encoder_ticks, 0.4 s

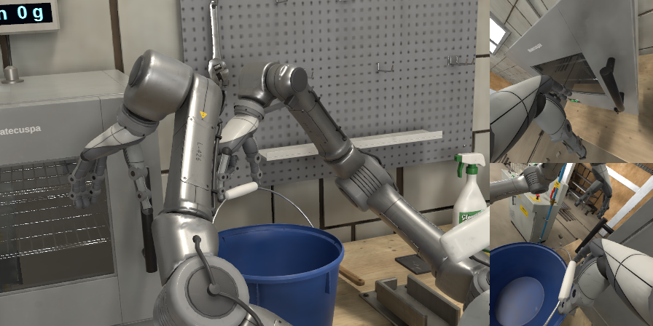R joints 104 53 -35 80 116 -102 3, 579 -131 1271, -9 3 -100, 37 93 -1, 59, tips 10 -1 134, 16 100 136, 7 48 68, -11 46 60. L joints 115 47 -48 74 79 -111 50, 656 156 1325, 0 0 -100, -100 0 0, 104, tips 9 10 133, 25 -112 135, 6 -113 135, -11 -113 131. Torso joints 551. Camera 5 988 1651, 43 -87 -25, -90 -44 -4
3229,2653,1654,2963,3371,884,2083,59,10,-1,134,16,100,136,7,48,68,-11,46,60,3358,2587,1500,2894,2947,783,2612,104,9,10,133,25,-112,135,6,-113,135,-11,-113,131,551

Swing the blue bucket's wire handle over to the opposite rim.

3237,2656,1657,2977,3376,882,2099,44,10,7,135,16,91,136,7,48,68,-11,46,60,3358,2587,1500,2895,2947,783,2612,104,9,10,133,25,-112,135,6,-113,135,-11,-113,131,551
